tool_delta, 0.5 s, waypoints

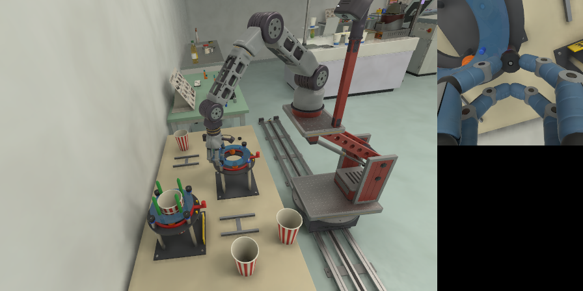R -72 617 785, -1 100 0, -32 -1 -95, 18, tips 17 -16 146, 18 18 147, -18 5 142, -18 -5 142. Base. Camera 830, -6 56 82, 99 11 0

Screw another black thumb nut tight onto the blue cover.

R499500499500500501510t501493500i500506500m500508501r500492501 B500500500
